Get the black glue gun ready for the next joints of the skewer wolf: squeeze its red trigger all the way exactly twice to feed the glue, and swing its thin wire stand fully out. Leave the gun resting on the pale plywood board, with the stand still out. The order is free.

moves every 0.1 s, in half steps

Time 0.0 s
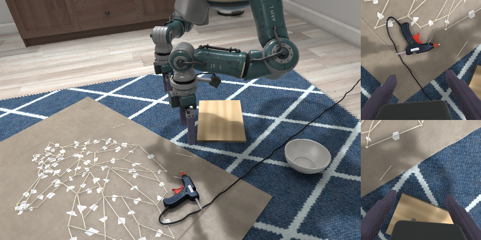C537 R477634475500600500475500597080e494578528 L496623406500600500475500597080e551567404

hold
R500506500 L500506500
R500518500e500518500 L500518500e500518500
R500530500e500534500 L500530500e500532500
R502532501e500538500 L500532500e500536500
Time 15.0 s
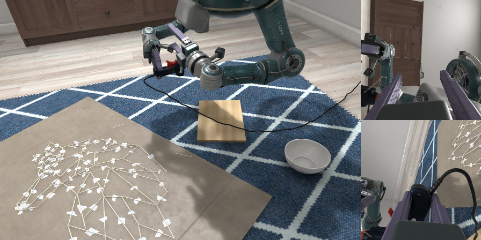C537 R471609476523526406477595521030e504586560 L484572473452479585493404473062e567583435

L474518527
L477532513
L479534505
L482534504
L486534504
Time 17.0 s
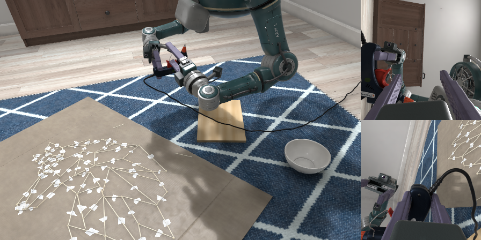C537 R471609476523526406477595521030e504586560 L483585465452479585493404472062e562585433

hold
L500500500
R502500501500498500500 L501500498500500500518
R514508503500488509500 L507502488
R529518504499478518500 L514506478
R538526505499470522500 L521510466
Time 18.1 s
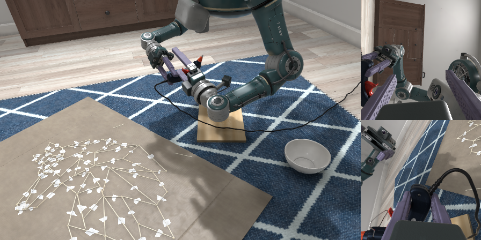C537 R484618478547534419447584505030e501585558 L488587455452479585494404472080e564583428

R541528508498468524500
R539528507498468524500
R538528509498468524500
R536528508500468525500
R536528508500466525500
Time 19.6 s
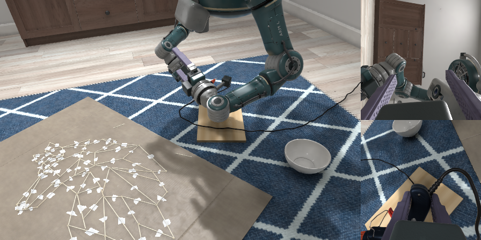C537 R512641484561572468427536442030e500586552 L488587455452478585494404472080e564583428

R533532511500468525500
R533532511497470526500
R531530510497470526500
R531528510498468524500
R532528508500468525500
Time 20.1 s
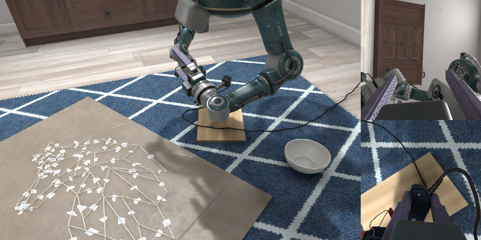C537 R520649487550585483440520423030e502587550 L488587455452478585493404472080e564583428

R531528505500468525500
R528526506498468524500
R527528508498468524500
R527530508498468524500
R528530506500468525500
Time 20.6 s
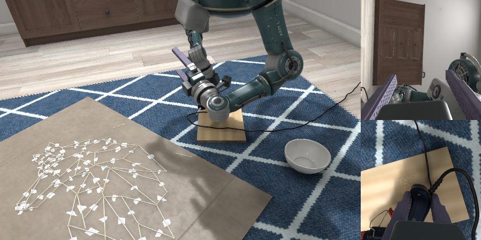C537 R528657488533594494461508408030e506589546 L488587455452478585494404472080e564583428

R529528504499468527500
R530526503497468526500
R529528504498468524500
R528532506498468524500
R528538506498470524500
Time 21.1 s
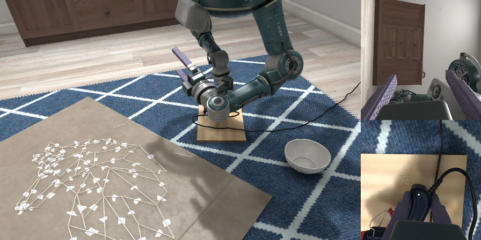C537 R535665489512599499488501401030e512590541 L488587455452479585494404472080e564583428

R524548506498474521500
R518556505499480518500
R510556503500488509500
R503548499
R498534499
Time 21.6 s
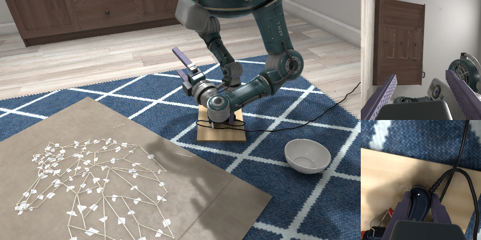C537 R539678490500600499503499400030e519589534 L489587455452479585493404472080e564583428

R498524499
R500512500
hold
hold
hold
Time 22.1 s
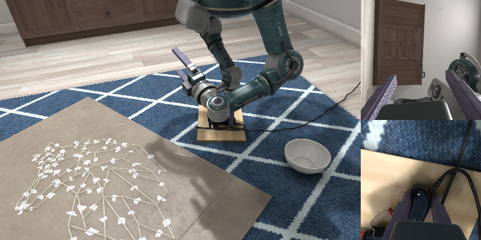C537 R539681490501600499503499400030e520589532 L488587455452479585493404472080e564583428

hold
hold
hold
R500500500502500501515
hold
hold
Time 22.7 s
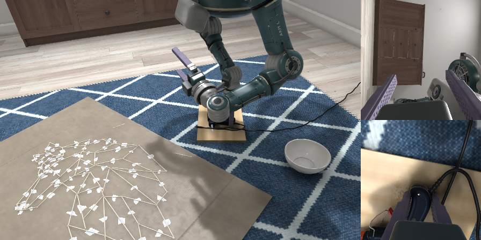C537 R539681490500600500503500400035e520589531 L488587455452479585494404472080e564583428

hold
hold
hold
R500496500
R500480500
R500462500500500500535
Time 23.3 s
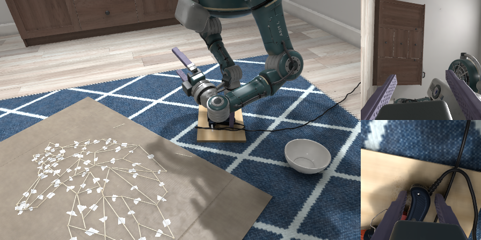C537 R539680490500600500503500400045e519589532 L488587455452479585493404472080e564583428

R498444499
R498430499
R499416502
R501412503500500500500
R501426503
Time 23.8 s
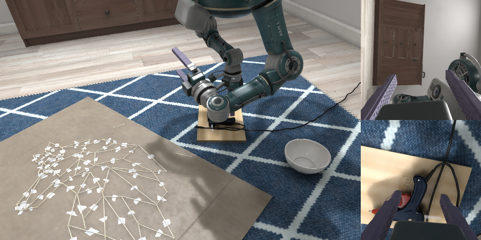C537 R539661490501600499503499400067e516590540 L488587455452478585494404472080e564583428

R499448502
R500472500
hold
hold
hold
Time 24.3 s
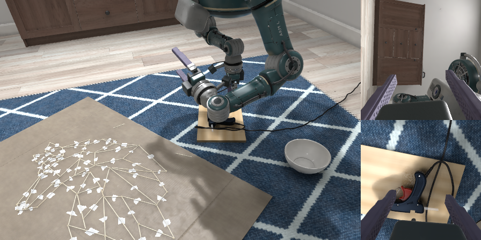C537 R539654490500600500503500400080e515590540 L488587455452479585494404472080e564583428

hold
hold
hold
hold
hold
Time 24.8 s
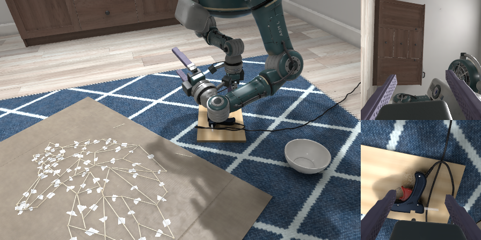C537 R539654490500600500503500400080e515590540 L488587455452478585494404472080e564583428

hold
hold
hold
hold
hold
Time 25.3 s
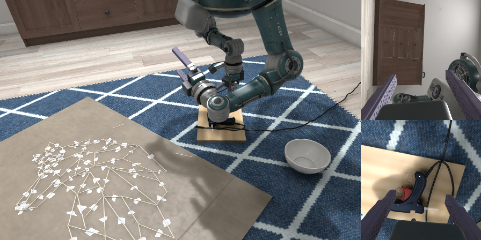C537 R539654490500600500503500400080e515590540 L488587455452479585494404472080e564583428

done
